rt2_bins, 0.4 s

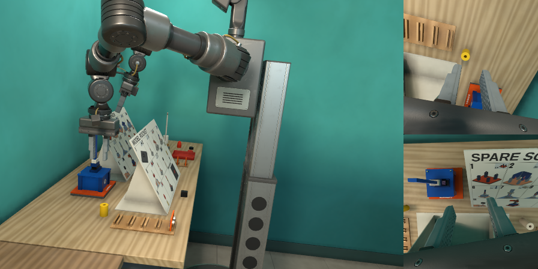R 505 -15 323, 31 5 -95, 21 -98 1, 47. L 454 344 229, 0 0 -100, 100 0 0, 28. Base. Camera 120 1257 546, 2 -97 -23, -99 -4 10

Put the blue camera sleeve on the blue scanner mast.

0 115 64 132 124 149 164 146 128 128 128 128 128 128 189 128 128 128
